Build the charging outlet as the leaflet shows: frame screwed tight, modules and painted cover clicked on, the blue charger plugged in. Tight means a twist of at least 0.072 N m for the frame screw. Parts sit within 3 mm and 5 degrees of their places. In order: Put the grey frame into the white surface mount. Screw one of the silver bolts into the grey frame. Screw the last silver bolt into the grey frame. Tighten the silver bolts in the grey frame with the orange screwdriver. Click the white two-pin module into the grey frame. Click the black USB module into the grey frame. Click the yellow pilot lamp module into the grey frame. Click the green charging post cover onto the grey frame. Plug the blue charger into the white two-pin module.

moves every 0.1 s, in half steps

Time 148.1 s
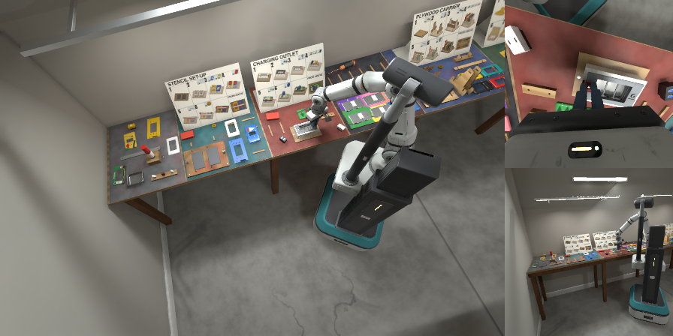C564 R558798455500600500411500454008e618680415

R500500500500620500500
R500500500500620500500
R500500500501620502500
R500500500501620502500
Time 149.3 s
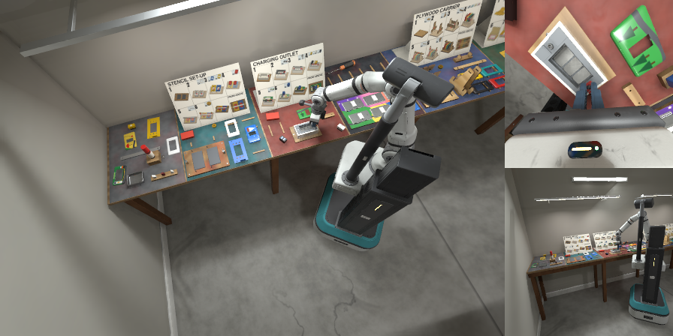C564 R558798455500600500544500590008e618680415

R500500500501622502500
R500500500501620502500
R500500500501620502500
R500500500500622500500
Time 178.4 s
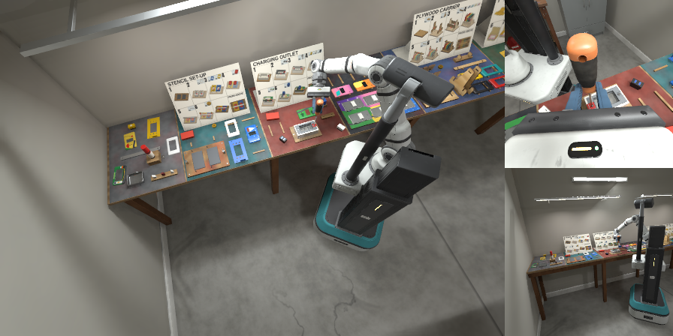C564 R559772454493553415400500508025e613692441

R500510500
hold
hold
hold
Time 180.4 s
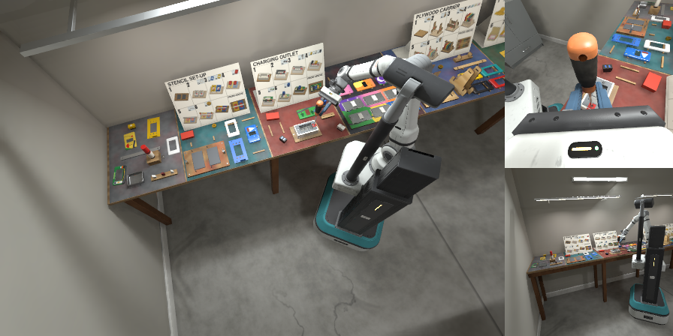C564 R558772454440552439428499570025e630680427

R501488502500486496500
R504474507501498494500
R516468534505518492500
R527476563509536488500
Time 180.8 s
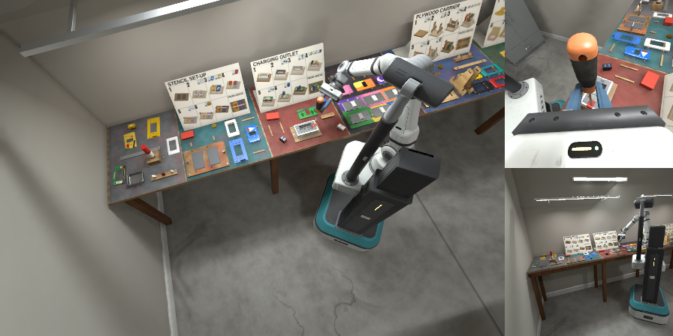C564 R560768458440556442431501573025e631680426

R531488584512560478500
R534496590515580467500
R540500595514592461500
R549502606507594458500
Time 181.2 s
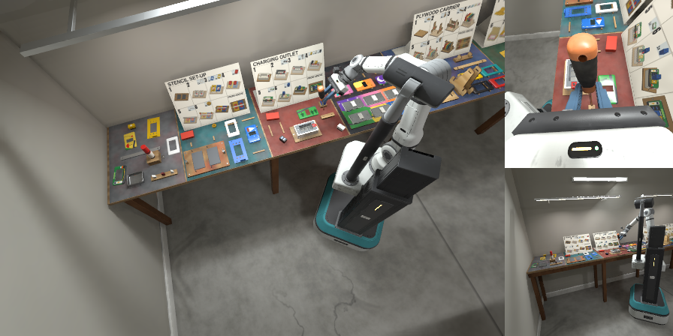C564 R567767477434573483479504598025e639676415

R554506615498594459500
R559504619492596460500
R562504617486596462500
R563502614481594465500
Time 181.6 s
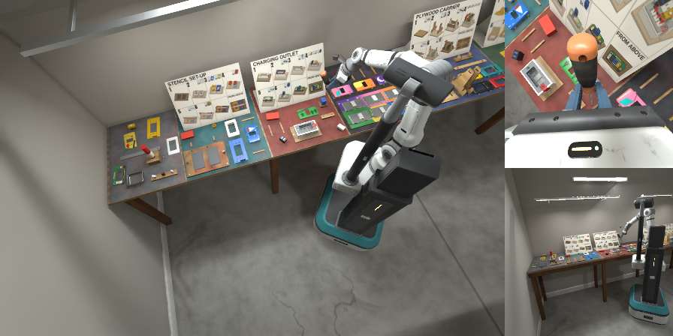C564 R579768500456589513544509589025e640675413

R564502611474594469500
R564502608469596472500
R562502605464596480500
R559502604463594485500
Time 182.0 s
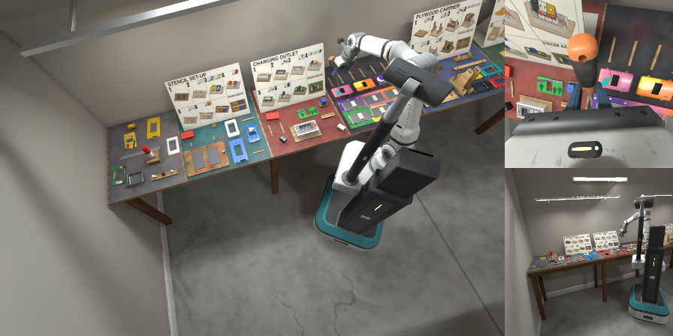C564 R592768521481597511590513542025e635680428

R558502603460594492500
R555500600460594499500
R552500600460594508500
R546500598463592516500
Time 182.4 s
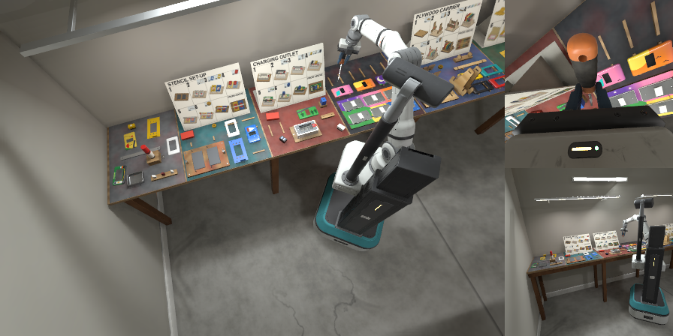C564 R603768541482598494595516474025e634692452

R543506596466592521500
R538512592469592526500
R531524582475592532500
R526534573480588533500
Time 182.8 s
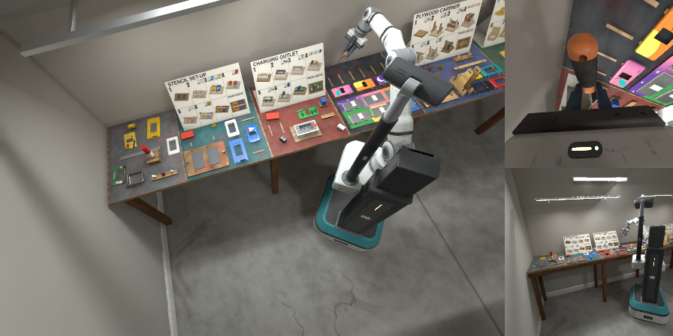C564 R610772559459591493557519420025e641707469

R522548562490564525500
R521562553497534514500
R515576540500512504500
R512586528
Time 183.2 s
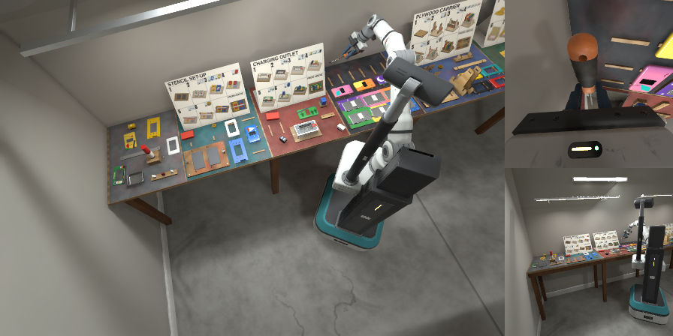C564 R614785569450587500535520409025e646714476

R506590513
R503590505
R501574502
R500556500
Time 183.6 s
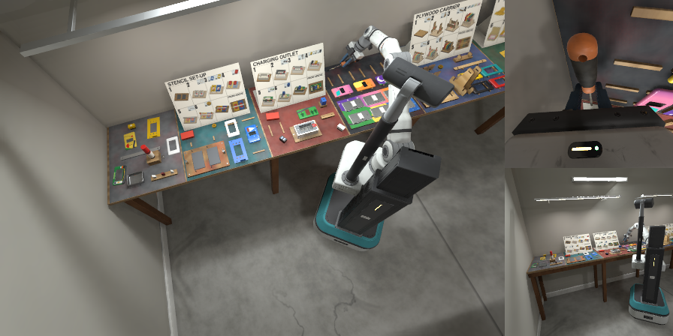C564 R614802570450587500535521409025e646721480

R500536500
R499524498
R500516500
R500514500
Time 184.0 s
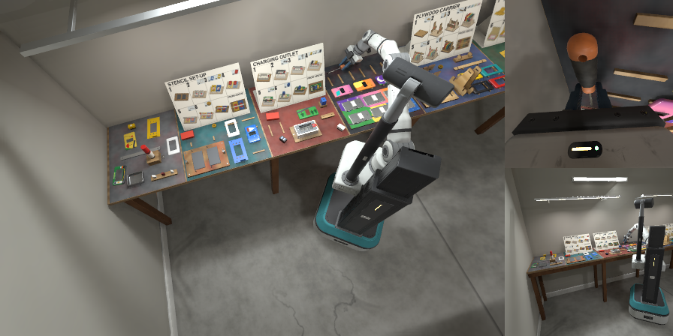C564 R614807570450587500535521409025e646723482

R500510500
hold
hold
hold
R500498500500500500519
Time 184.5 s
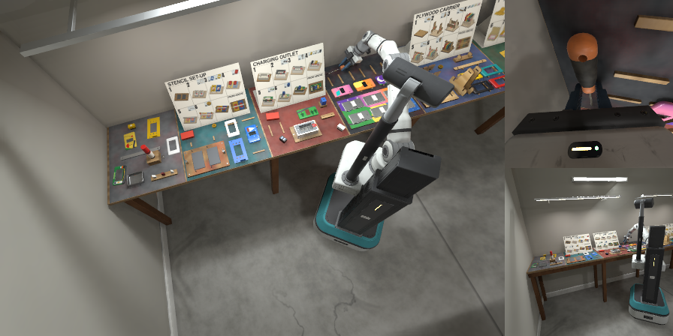C564 R614808570450587500535521409025e646724482

hold
hold
hold
hold
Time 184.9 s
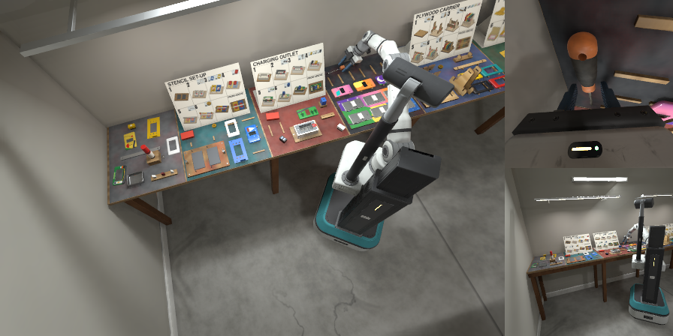C564 R614808570450587500535521409044e646724482

hold
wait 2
R499484498
R499466498
R500444496
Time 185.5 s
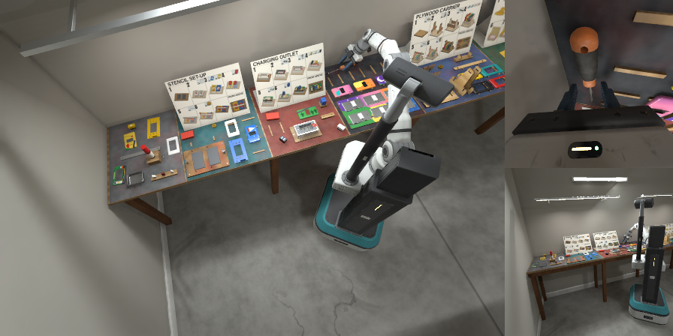C564 R614804570450587500535521409044e646722481

R498436485501498497500
R493434450500496493500
R488442411500492488512
R482458379499488484500
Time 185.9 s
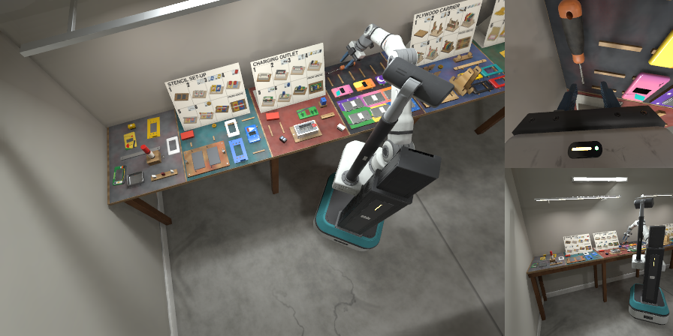C564 R613791558455589499540519410048e645710472

R482478368500486481500
R480494364500488481500
R479500363500488481500
R479502363500488481500
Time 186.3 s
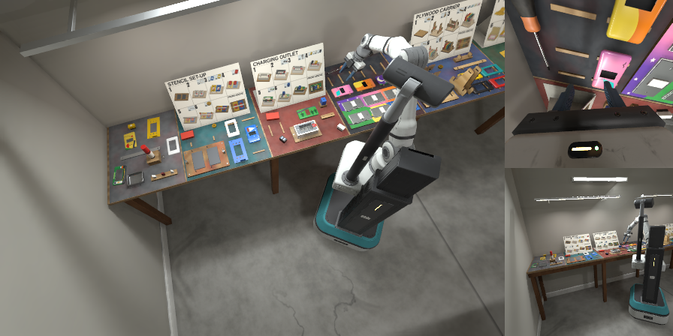C564 R609790531467594497549514414056e641692453

R480502364501488483500
R480502364501488483500
R480502364501488483500
R480502364501490483500
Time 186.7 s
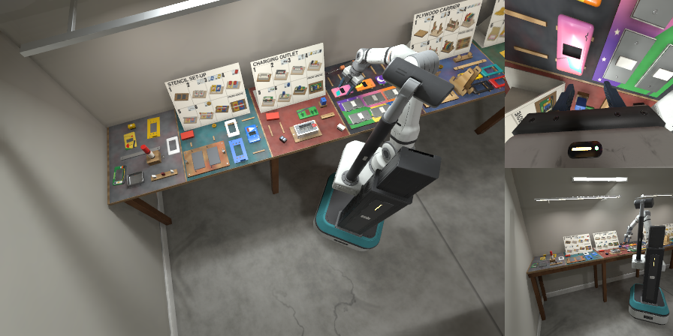C564 R604790504479598496557509419056e638681433

R481502366502490485500
R481500366502488485500
R479502367504488483500
R479506367503488482500
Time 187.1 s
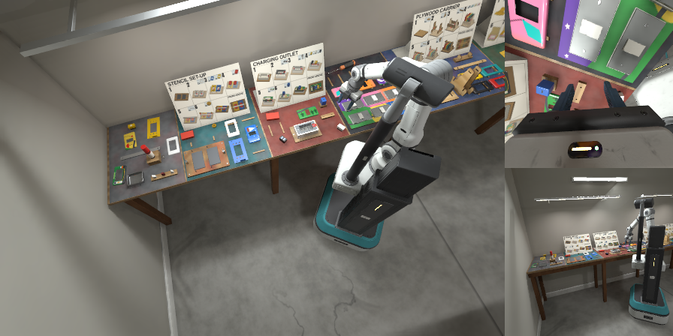C564 R600790477490599498564505423056e639675414

R481512371503488482500
R484522386502490485500
R486532405503492489500
R487540437
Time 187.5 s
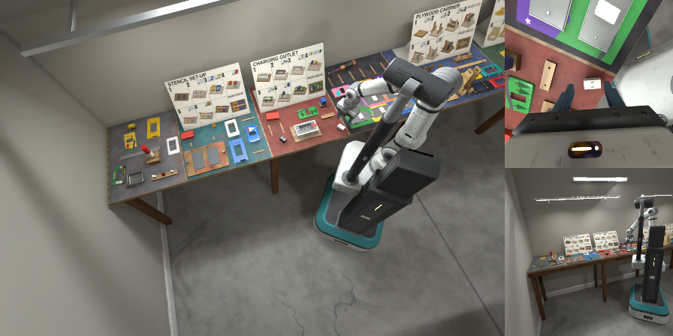C564 R597795455500600500569500428056e642674402

R492540468
R497526488
hold
hold
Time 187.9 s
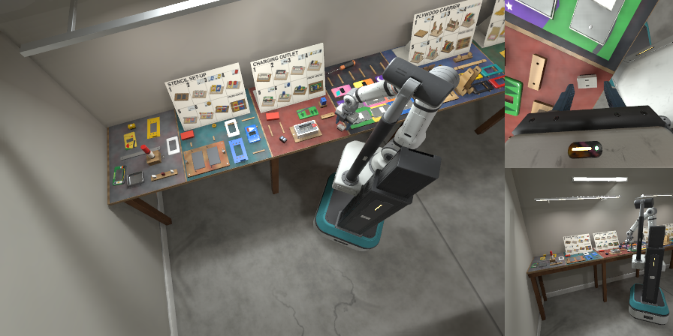C564 R597800452500600500569500428056e640674403

hold
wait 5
R500502500
hold
hold
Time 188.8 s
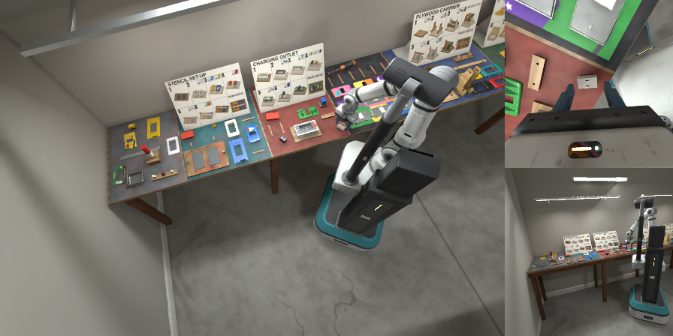C564 R597800452500600500569500428056e640674404

hold
R500506504
R502514508500502500500
R502520508
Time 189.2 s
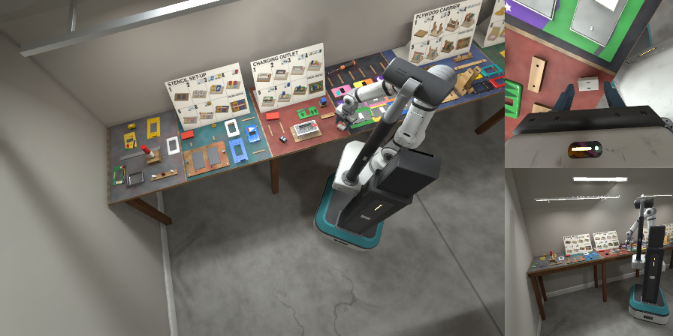C564 R597802453500600500569500427056e639674405

R502520503
R500512500
hold
R500500500
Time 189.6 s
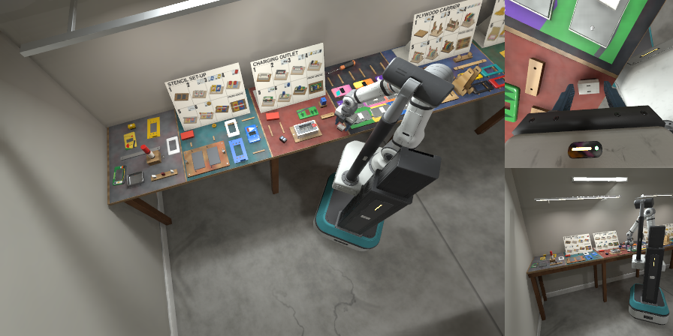C564 R597804453500600500569500427056e637675407

R500500500500500500460
R500500500500500500460
R500500500500500500460
R500500500500500500460
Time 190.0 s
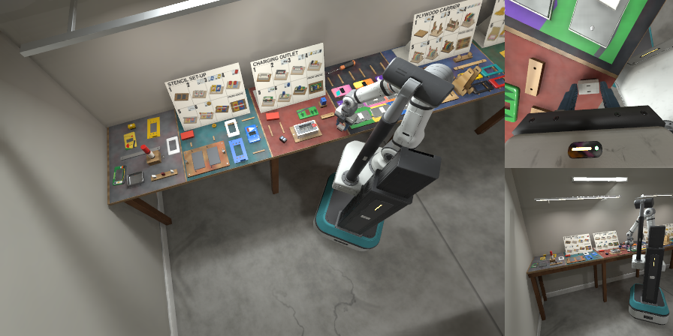C564 R597804453500600500569500427040e637675407

R500500500500500500460
R500500500500500500490
R500500500500500500490
R500500500500500500490
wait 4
R498482501
R493460500500504500500
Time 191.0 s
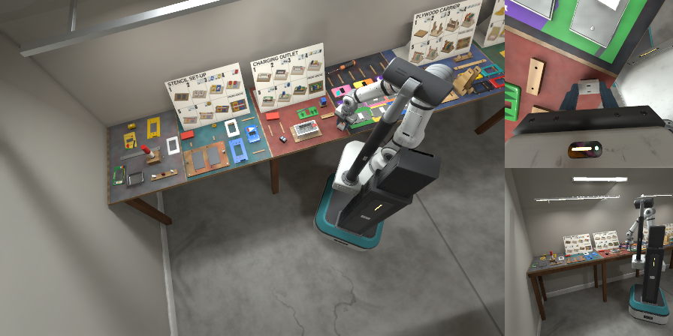C564 R597802454500600500569500427039e638674407

R473428498500510500500
R447412497500518500500
R410422499500530500500
R381448498500540500500
